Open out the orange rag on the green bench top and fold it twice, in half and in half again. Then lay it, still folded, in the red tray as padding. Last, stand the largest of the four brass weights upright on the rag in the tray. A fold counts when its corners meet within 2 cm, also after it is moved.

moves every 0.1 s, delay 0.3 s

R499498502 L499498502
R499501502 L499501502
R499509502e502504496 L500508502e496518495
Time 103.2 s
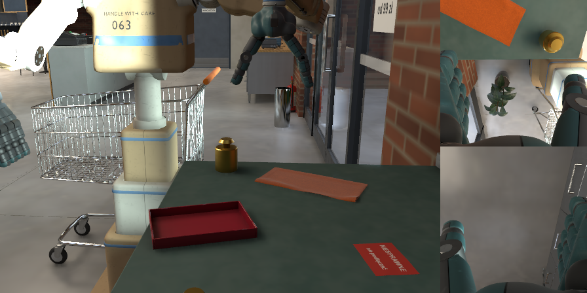C516 R357573493499600500600500490156t500404681i543593684m514593684r486593684l457593684e356521576 L537537542500600500400500509156t500597680i543407683m514407683r486407683l457407683e574497612

R499517502e502514496 L500516502e496525495
R499521502e502518496 L500520502e497529495
R499516501e502516496 L500516502e497526494
R499510502e502509496 L499510502e497520494
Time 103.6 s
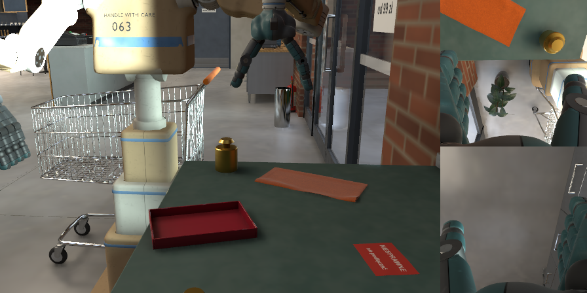C516 R357577493499600500600501490156t500404681i543593684m514593684r486593684l457593684e356525576 L537541542500600500400500509156t500597680i543407683m514407683r486407683l457407683e574501612

hold
hold
L500498503
hold
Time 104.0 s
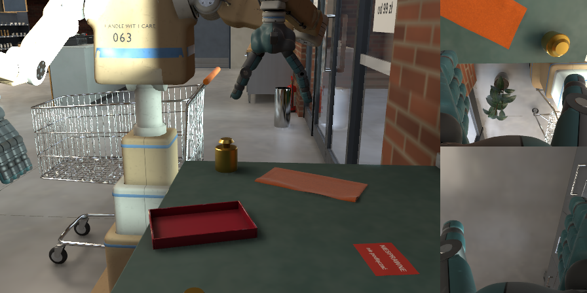C516 R357583493499600500600501490156t500404681i543593684m514593684r486593684l457593684e356531576 L537547542500600500400500509156t500597680i543407683m514407683r486407683l457407683e574506612

hold
L502501499500501500500t500495500i500505500m500505500r500505500l500505500
L504504495500503500500t500490500i500510500m500510500r500510500l500510500
L508509490500505500500t500488500i500512500m500512500r500512500l500512500
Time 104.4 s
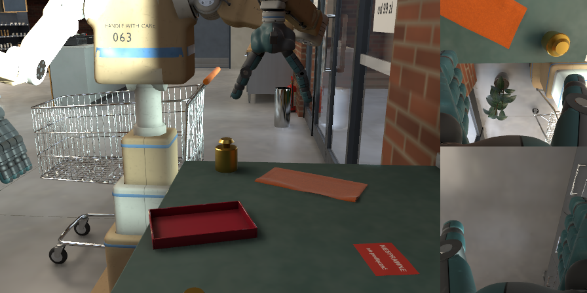C516 R357583493499600500600501490156t500404681i543593684m514593684r486593684l457593684e356531576 L537547542500600500400500509156t500597680i543407683m514407683r486407683l457407683e574506613

L512513485499507500500t500489500i500511500m500511500r500511500l500511500
L515516482499509500500t500490499i500511500m500511500r500511500l500511500
L516518481499509499500t500490500i500511500m500511500r500511500l500511500
L515518480499509499500t500490500i500511500m500511500r500511500l500511500
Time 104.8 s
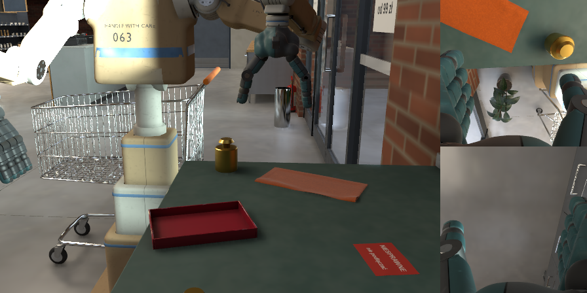C516 R357582493499600500600501490156t500404681i543593684m514593684r486593684l457593684e356531576 L540550538500600500401500514144t500587681i543417684m514417684r486417684l457417684e572510611

L515518480499510499500t500490500i500511500m500511500r500511500l500511500
L516518480499510499500t500490500i500510500m500510500r500510500l500510500
L515518480499509499500t500490500i500504500m500504500r500504500l500504500
L515518480499509499500t500492500i500504500m500504500r500504500l500504500
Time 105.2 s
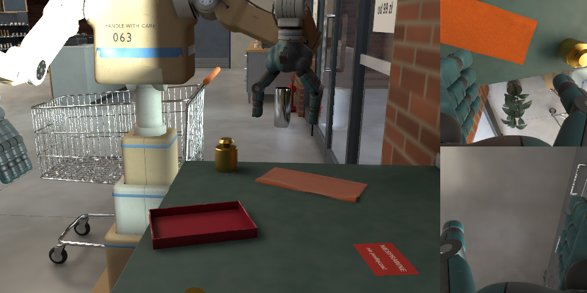C516 R357583493499600500600501490156t500404681i543593684m514593684r486593684l457593684e356531576 L548560528499600501405499530118t500575681i543431684m514431684r486431684l457431684e566520605

L515517480499509499500t500498500i500501500m500501500r500501500l500501500
L515516481499509499500t500490500i500506500m500506500r500506500l500506500
L514515483498508499500t500497500i500502500m500502500r500502500l500502500
L510510488498506499500t500491500i500503500m500503500r500503500l500503500
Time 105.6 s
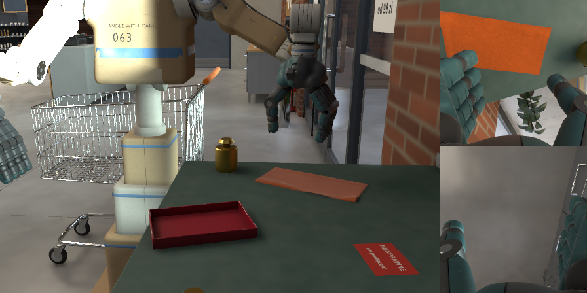C516 R357583493499600500600501490156t500404681i543593684m514593684r486593684l457593684e356531576 L554568520499600501409499542105t500567681i543437684m514437684r486437684l457437684e561524600

L506505493499504499500t500501500i500499500m500499500r500499500l500499500
L502501497
hold
L500498502499500499500
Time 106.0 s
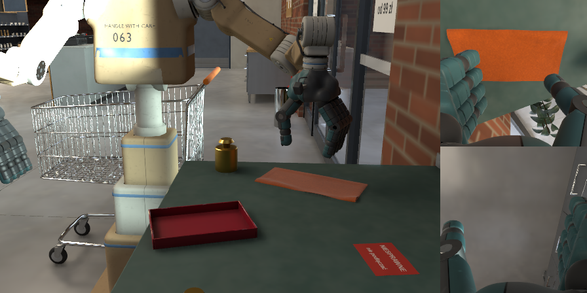C516 R357583493499600500600501490156t500404681i543593684m514593684r486593684l457593684e356531576 L559574513499600501414499552097t500562681i543440684m514440684r486440684l457440684e556526595

hold
L499499502
L499505501
L499513502
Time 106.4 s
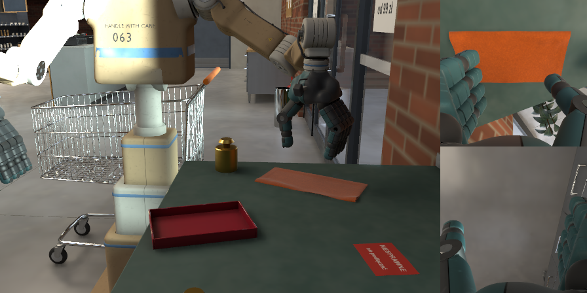C516 R357583493499600500600501490156t500404681i543593684m514593684r486593684l457593684e356531576 L560575512500600500415500553099t500564681i543439684m514439684r486439684l457439684e556527594

L499525503
L499531504
L499522503499501500500
L499509502
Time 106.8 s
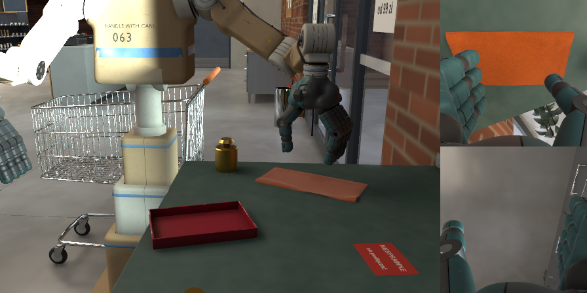C516 R357583493499600500600501490156t500404681i543593684m514593684r486593684l457593684e356531576 L560581512500600500415500553099t500564681i543439684m514439684r486439684l457439684e554529595

L499503502
L499505502
L499507502
L499508502
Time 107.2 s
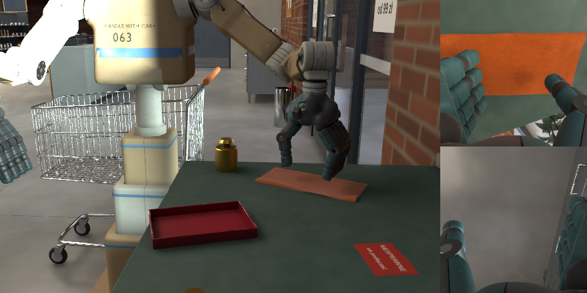C516 R357583493499600500600501490156t500404681i543593684m514593684r486593684l457593684e356531576 L560589513499600500416500554099t500564681i543439684m514439684r486439684l457439684e553533596

L499508502
L499507502
L499504502
L499502502
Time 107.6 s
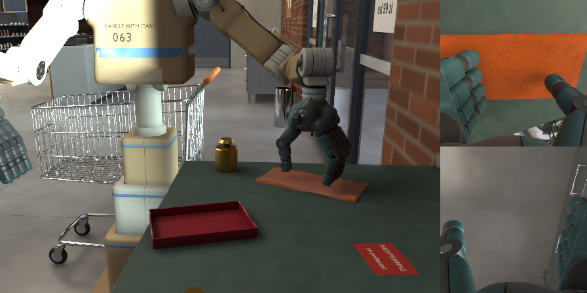C516 R357583493499600500600501490156t500404681i543593684m514593684r486593684l457593684e356531576 L560593513499600500416500554099t500564681i543439684m514439684r486439684l457439684e552534597

hold
hold
hold
hold
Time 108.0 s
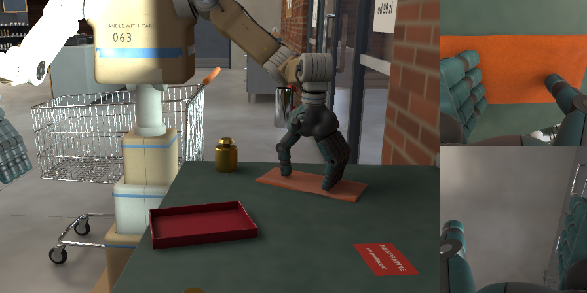C516 R357583493499600500600501490156t500404681i543593684m514593684r486593684l457593684e356531576 L559595513500600500416500554099t500564681i543439684m514439684r486439684l457439684e551535597

hold
L499496502
L499495503
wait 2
L499498501
hold
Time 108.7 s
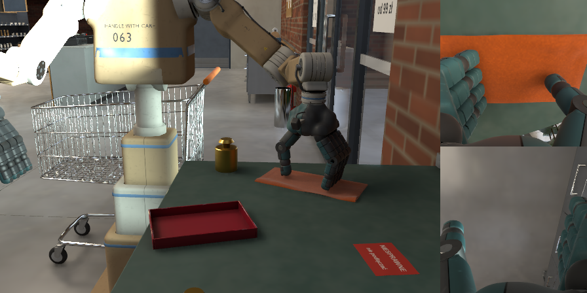C516 R357583493499600500600501490156t500404681i543593684m514593684r486593684l457593684e356531576 L559594513500600500416500554099t500564681i543439684m514439684r486439684l457439684e551535597

L498498501500498500500
L498498502500493500500
L498497502500486500500
L498497502500479500500
L497498502500473500500
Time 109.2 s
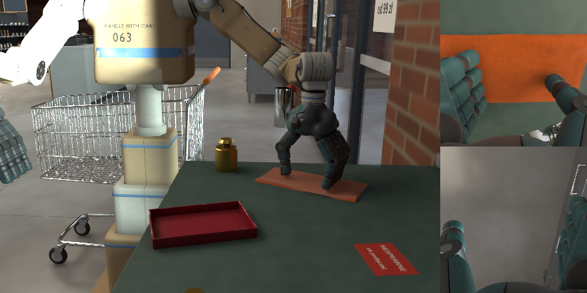C516 R357583493499600500600501490156t500404681i543593684m514593684r486593684l457593684e356531576 L559594513500600500415500553099t500564681i543439684m514439684r486439684l457439684e551535597

L497498502500469500500
L497498502500467500500
L496498501500467500500
L496498501500467500500
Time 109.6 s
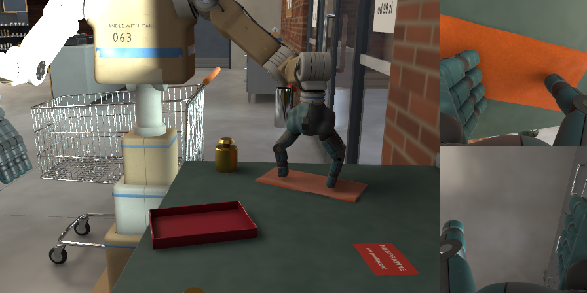C516 R357583493499600500600501490156t500404681i543593684m514593684r486593684l457593684e356531576 L559594513500600500403500525099t500564681i543439684m514439684r486439684l457439684e551535597

L496498501500467500500
L496498502500467500500
L496498502500468500500
L497498502500468500500
